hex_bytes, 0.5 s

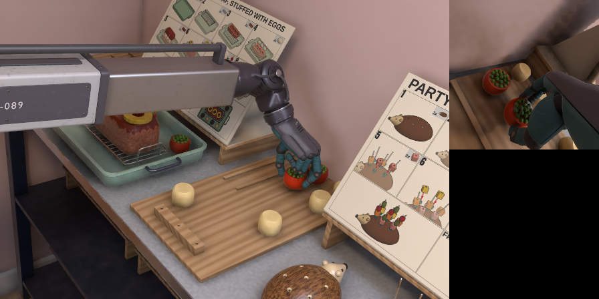R 238 681 1040, -2 100 -4, 88 0 -47, 44, tips 15 16 122, 24 76 123, 6 74 123, -8 28 65, -17 31 57. Base. Camera 731, 6 52 85, 99 -12 0

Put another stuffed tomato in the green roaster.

7F37FD787800800800AE07FB7C180C80881C80680181B8028018027F2800800800800800800
